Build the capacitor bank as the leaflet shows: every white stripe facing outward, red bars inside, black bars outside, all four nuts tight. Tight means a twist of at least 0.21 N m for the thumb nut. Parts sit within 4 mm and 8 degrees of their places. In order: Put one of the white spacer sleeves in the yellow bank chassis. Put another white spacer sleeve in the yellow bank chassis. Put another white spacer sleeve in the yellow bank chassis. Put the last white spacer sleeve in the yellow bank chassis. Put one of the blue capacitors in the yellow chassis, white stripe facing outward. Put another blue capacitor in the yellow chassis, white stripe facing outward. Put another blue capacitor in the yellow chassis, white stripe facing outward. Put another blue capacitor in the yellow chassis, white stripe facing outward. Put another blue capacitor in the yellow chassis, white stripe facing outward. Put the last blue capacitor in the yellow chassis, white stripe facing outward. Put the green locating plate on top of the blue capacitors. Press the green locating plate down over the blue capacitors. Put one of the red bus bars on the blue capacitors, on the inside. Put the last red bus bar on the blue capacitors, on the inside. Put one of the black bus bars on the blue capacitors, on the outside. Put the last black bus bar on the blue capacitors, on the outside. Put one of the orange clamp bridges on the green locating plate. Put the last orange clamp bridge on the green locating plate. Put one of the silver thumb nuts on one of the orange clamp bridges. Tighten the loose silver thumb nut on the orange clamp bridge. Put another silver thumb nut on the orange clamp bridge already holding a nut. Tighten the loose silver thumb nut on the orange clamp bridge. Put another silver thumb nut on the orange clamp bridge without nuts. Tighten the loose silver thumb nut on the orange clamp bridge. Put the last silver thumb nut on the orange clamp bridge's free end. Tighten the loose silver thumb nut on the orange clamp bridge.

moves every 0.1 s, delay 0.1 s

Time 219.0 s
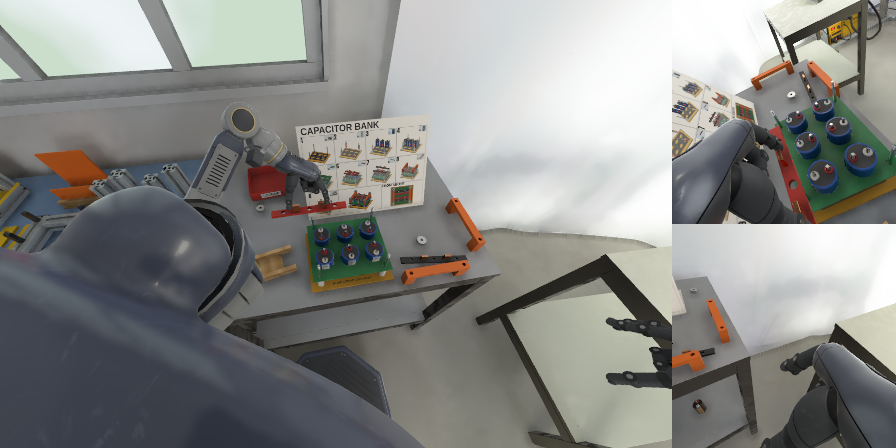C555 R624613266460587529562502578094t515491624i524598627m506602625r490540566l479539559e586620193 L485613347505597475402500481059t514504625i515405626m507455563r490458556l478458551e417606308 E535554

L544515483500501500500
L536513486
L526510490
L514506494t502477502r500499500
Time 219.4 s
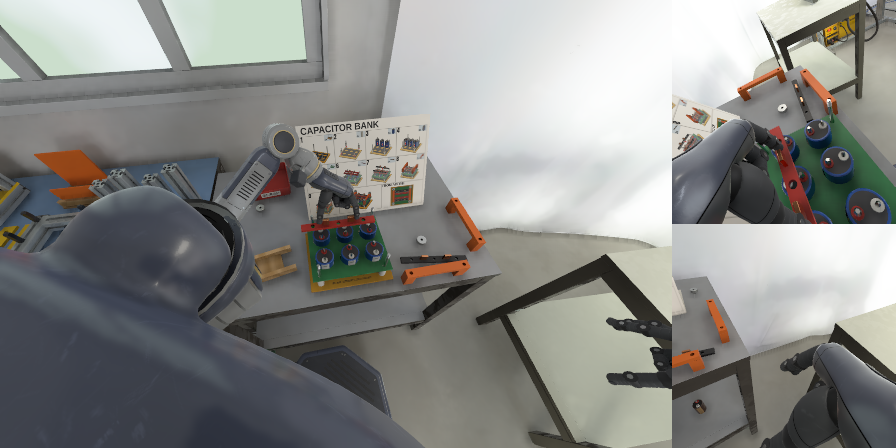C555 R624612266460587529562502578094t515491624i524598627m506602625r490540566l479539559e586620192 L503619341504597475402499482059t514504625i515405626m507455563r490458556l478458551e423609311 E535554

L505502497
hold
hold
hold
